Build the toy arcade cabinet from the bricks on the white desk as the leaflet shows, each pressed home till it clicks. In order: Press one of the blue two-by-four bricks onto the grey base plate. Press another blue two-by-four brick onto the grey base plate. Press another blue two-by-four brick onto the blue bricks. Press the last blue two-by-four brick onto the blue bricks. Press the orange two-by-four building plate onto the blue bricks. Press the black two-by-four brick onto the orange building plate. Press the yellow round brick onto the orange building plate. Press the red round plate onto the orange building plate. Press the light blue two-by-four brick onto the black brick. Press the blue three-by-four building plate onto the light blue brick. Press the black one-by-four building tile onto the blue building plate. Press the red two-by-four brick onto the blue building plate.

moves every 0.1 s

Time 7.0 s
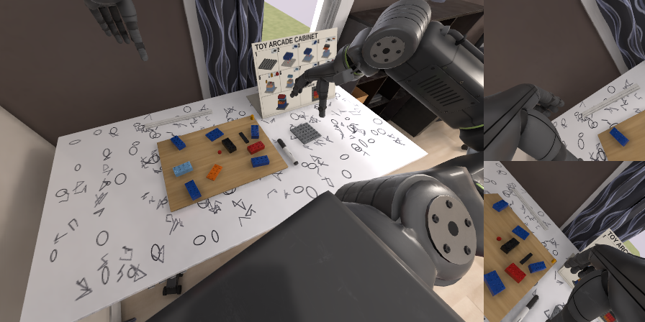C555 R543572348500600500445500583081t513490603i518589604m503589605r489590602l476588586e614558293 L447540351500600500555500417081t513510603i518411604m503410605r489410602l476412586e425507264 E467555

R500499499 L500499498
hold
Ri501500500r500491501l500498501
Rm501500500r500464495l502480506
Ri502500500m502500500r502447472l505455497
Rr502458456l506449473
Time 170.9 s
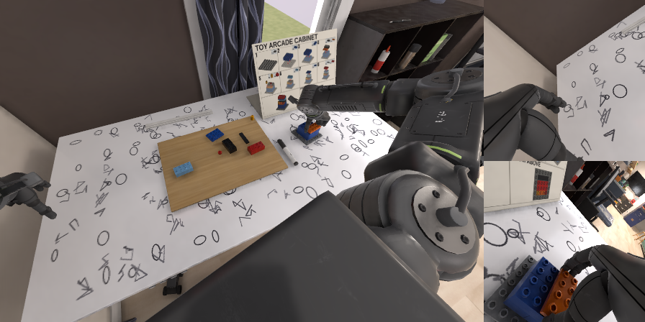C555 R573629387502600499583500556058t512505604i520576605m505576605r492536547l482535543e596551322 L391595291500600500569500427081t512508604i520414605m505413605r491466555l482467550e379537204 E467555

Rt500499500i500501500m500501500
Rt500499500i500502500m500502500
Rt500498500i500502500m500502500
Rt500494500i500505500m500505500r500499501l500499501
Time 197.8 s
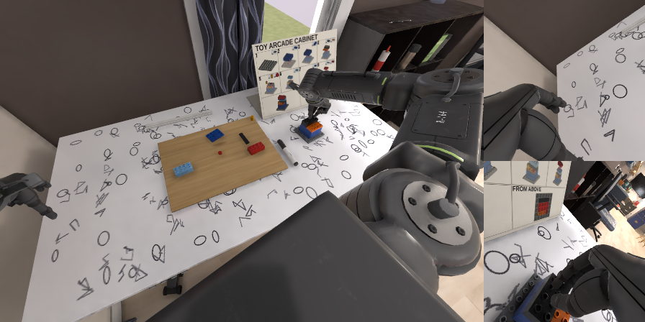C555 R572621395500600500581500558005t513531604i521549606m506549606r492534556l482533550e595551323 L391595291500600500569500427081t512508604i520414605m505413605r491466555l482467550e379537204 E467555

hold
hold
hold
R497498500501499500500t500495500i500505500m500505500
R493496502501498500500t500490500i500511500m500511500
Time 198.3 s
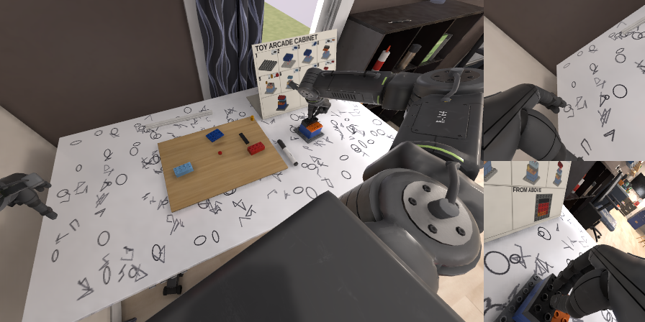C555 R572621395500600500581500558007t513530605i520549606m506549606r492534556l482533550e595551323 L391595291500600500569500427081t512508604i520414605m505413605r491466555l482467550e379537204 E467555

R484496504500495500500t500487500i500513500m500513500
R475497506500492500500t500491500
R465499509500488500500m500504500e484495515
R457500511500484500500
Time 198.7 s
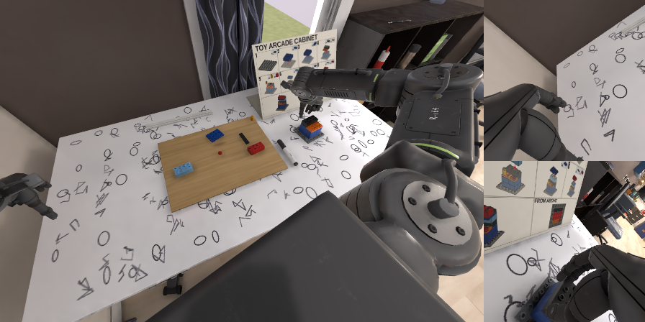C555 R563621398500600500575500566031t513518605i520561606m506562606r492534556l482533550e591551326 L391595291500600500569500427081t512508604i520414605m505413605r491466555l482467550e379537204 E467555

R450500512500480500500
R446501513500479500500
R442501514501480500500
R441501514501484500500e462498522 Le500500500
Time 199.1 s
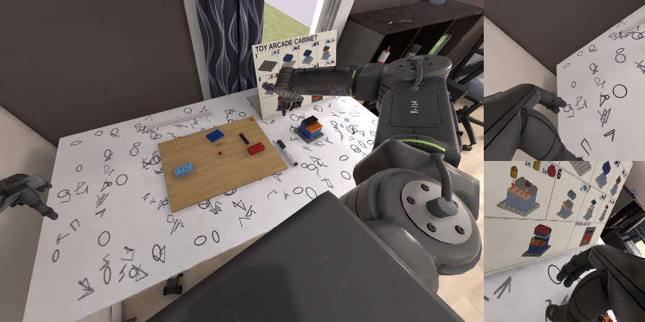C555 R545621403500600500558500582032t512517605i520561606m506562606r492534556l482533550e583550332 L391596291500600500569500427081t512508604i520414605m505413605r491466555l482467550e379537204 E467555

R441501514500489500500
R443500514
R447500514
R451500512
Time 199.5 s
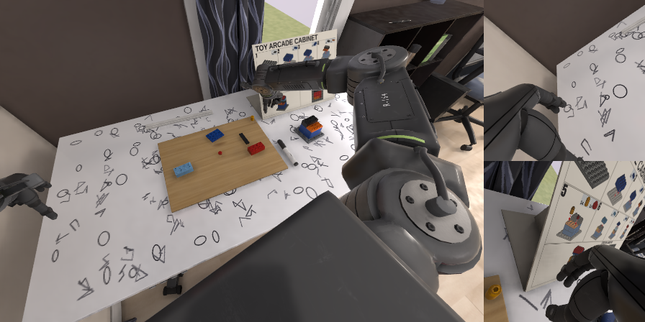C555 R526622408501600499552500585032t512517605i520562606m506562606r492534556l482533550e568550339 L391595291500600500569500427081t512508604i520414605m505413605r491466555l482467550e380536204 E467555

R457502510501500501500
R462505507
R472510505
R481516503e474507504
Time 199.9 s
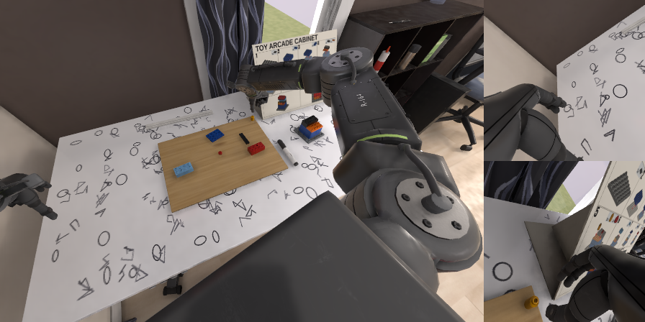C555 R514624410500600499552500585032t512517605i520562606m506562606r492534556l482533550e556552342 L391595291500600500569500427081t512508604i520414605m505413605r491466555l482467550e380536204 E467555

R490518501
R496518500
R500515499
R501511498
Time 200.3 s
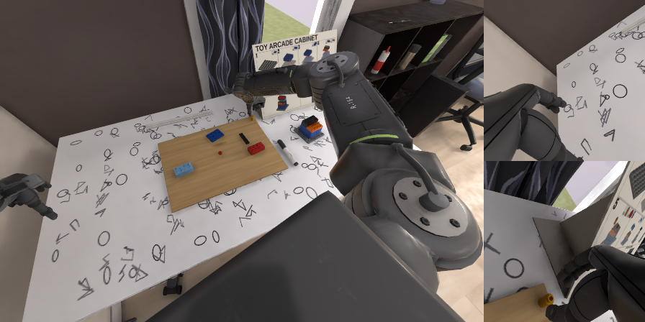C555 R512630411500600500552500585032t512517605i520562606m506562606r492534556l482533550e551554342 L391595291500600500569500427081t512508604i520414605m505413605r491466555l482467550e380536204 E467555

R501506498
hold
hold
hold
R501503499
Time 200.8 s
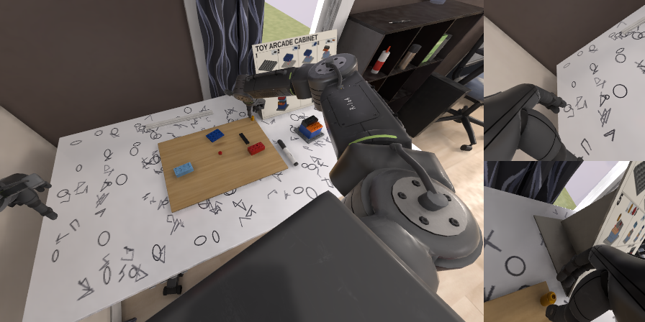C555 R512631411500600500552500585032t512517605i520562606m506562606r492534556l482533550e551555342 L391595291500600500569500427081t512508604i520414605m505413605r491466555l482467550e380537204 E467555

R501507500
R501510500
R500511500
R500510499
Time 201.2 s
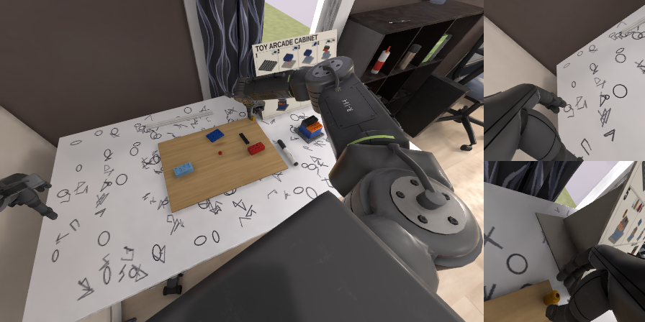C555 R513634411500600500552500585032t512517605i520562606m506562606r492534556l482533550e550557342 L391595291500600500569500427081t512508604i520414605m505413605r491466555l482467550e380536204 E467555

R500509498
R500506499
hold
R500501499
